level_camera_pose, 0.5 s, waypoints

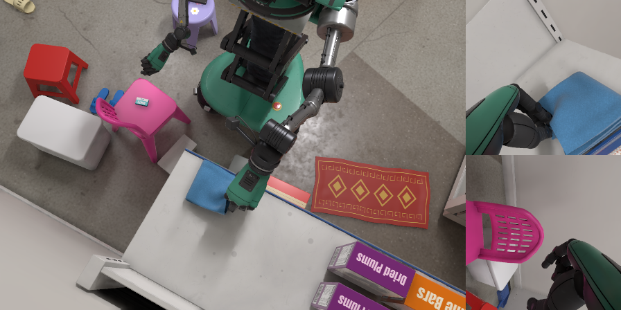R -333 1612 853, -77 61 17, -22 1 -98, 34, tips 15 13 125, 15 80 126, 7 43 74, -10 40 66, -21 39 60. L 25 1033 188, -8 99 -12, 56 14 82, 0, tips 13 -38 125, 24 -50 126, 6 -51 126, -10 -41 58, -21 -40 53. Camera 2189, 2 96 28, 100 -2 0
R417903463423561517478501402034t500500500i500500500m500500500r500500500l500500500 L506758297492599488556514582000t500500500i500500500m500500500r500500500l500500500

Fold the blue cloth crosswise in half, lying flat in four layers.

Ri500501500 L507754298492599488556514581000t507461480i494519492m499518489r499498497l500498498
